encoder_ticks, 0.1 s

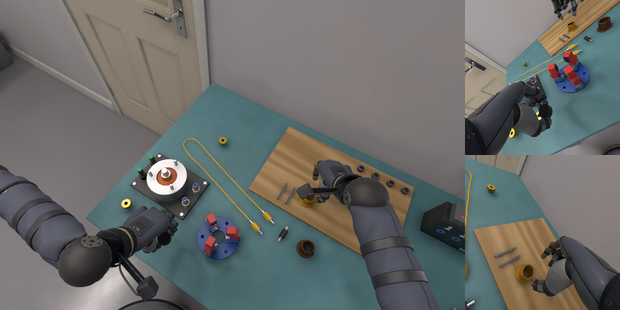R joints 86 68 -93 84 86 -47 6, 612 -428 73, 0 0 -100, 98 19 0, 30, tips 15 16 124, 15 78 125, 7 44 74, -10 40 66, -21 39 60. L joints 73 10 -85 121 39 -98 85, 395 -81 72, 0 0 -100, -95 32 0, 24, tips 15 -28 124, 24 -67 126, 6 -66 125, -10 -43 56, -22 -42 51. Torso joints 662. Camera 283 -260 703, 51 10 -86, 23 -97 2
3031,2827,992,3001,3022,1517,2115,30,15,16,124,15,78,125,7,44,74,-10,40,66,-21,39,60,2880,2161,1077,3428,2491,928,3012,24,15,-28,124,24,-67,126,6,-66,125,-10,-43,56,-22,-42,51,662

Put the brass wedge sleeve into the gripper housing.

3028,2843,990,3040,3001,1517,2146,30,15,16,124,15,78,125,7,44,74,-10,40,66,-21,39,60,2880,2161,1077,3428,2491,929,3011,8,17,-41,121,22,-57,123,6,-62,124,-11,-44,56,-21,-42,51,662
